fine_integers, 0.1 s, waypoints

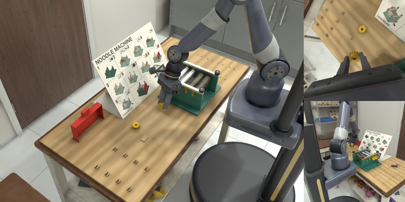R 409 264 891, 4 42 -91, 81 -55 -21, 33. Base. Camera 5 1105 1791, 35 -64 -69, -87 -49 1
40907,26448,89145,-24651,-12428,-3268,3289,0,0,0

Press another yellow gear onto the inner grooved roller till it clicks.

39327,15994,91845,-23852,-7414,-3408,4,-7,-9,0
